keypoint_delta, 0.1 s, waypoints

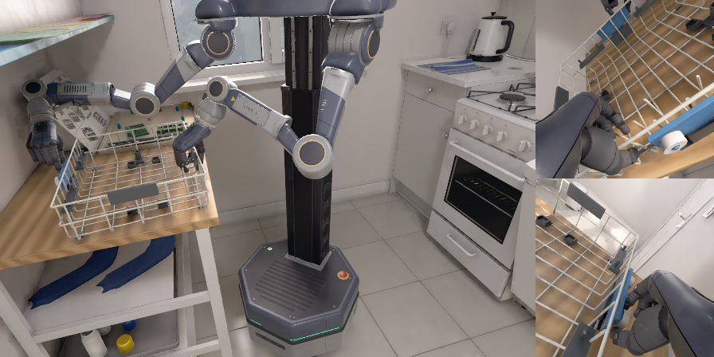R -623 414 842, 11 98 -15, 33 -17 -93, 13, tips 15 27 124, 15 67 126, 6 43 74, -10 41 66, -21 39 60. L -244 431 835, 0 100 0, 95 0 33, 10, tips 15 -29 125, 15 -64 125, 6 -43 75, -10 -40 66, -21 -39 59. Base. Camera 1328, -3 50 87, 100 6 0

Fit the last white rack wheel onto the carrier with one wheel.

R499501500503500495499501503t500502500i500498500m500501500r500500500l501501499 L500500500495500498504500501t501498499i500500500m500499501r500501500l499500499 B500500500
